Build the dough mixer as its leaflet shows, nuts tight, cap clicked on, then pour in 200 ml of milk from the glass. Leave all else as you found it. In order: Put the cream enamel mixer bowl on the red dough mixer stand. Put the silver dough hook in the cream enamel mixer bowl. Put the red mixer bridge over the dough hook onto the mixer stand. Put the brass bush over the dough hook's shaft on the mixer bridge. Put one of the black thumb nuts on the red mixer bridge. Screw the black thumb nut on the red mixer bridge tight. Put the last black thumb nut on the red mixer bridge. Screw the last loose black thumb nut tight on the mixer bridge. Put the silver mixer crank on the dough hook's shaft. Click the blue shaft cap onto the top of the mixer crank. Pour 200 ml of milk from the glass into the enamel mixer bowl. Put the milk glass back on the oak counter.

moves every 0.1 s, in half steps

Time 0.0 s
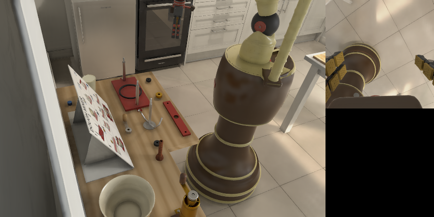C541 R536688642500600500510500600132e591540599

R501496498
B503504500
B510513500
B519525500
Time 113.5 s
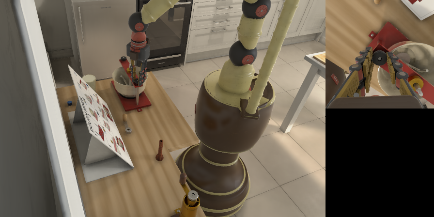C541 R487688514500600500414500551027e570557528

R500498500501622498500
R500498500500622500500
R500498500500622500500
R499498502500622500500
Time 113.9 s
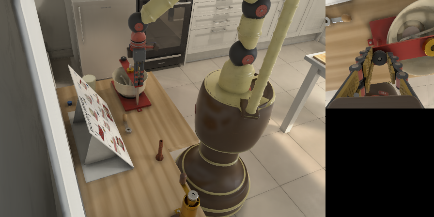C541 R487688514501600500485500599027e570557528

R499498502500624500500
R499498502500624500500
R499498502500622500500
R499498502500622500500
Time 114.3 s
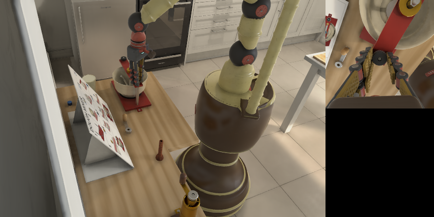C541 R487688514500600499567500574027e570557528

R499498502502622501500
R501498503502622501500
R501498503500622500500
R501498503501622498500
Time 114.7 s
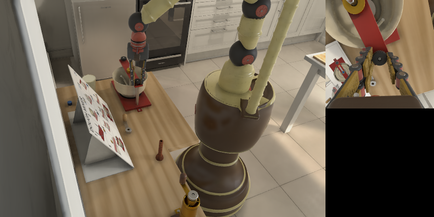C541 R487688514500600499600500495027e570557528

R501498503501622498500
R501498503501622498514
R501498503501622498508
R501498503501614498500
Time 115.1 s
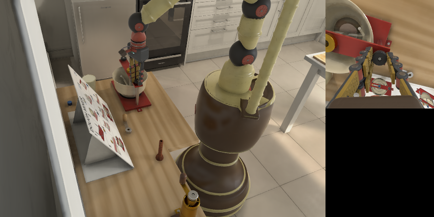C541 R487688514500600500560500420028e570557528

R501498503501574498500
hold
R504496502500504500500
hold
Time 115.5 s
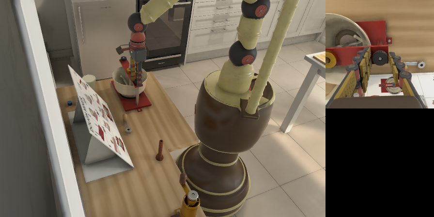C541 R486688514500600500540500409035e570557528

hold
hold
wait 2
R502496501499452502500
R502496501499402502500
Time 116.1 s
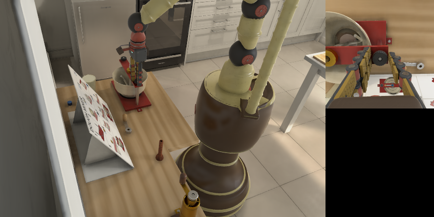C541 R486688514500600500551500414035e570557528

R504496502500378500500
R504498502500378500500
R502498501498378499500
R501496503498378499500
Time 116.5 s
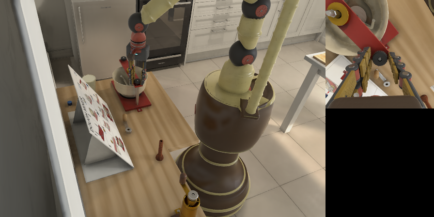C541 R487688514500600500599500485035e570557528

R501496503500378500500
R504496502499378502500
R504498502499378502500
R501496503500378500500
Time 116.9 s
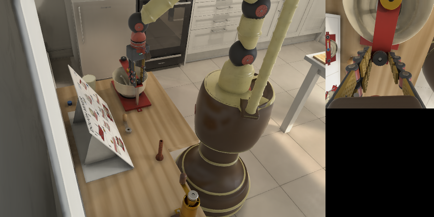C541 R487688514500600499574501567035e570557528

R501498503500378500500
R502496501498378499500
R504496502500378500500
R502496501499378502500
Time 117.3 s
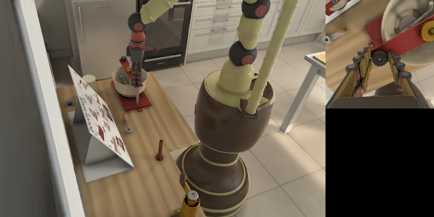C541 R487688514500600500495500600035e570557528

R502498501499378502500
R503498504500378500500
R503496504500378500500
R502496501500378500500
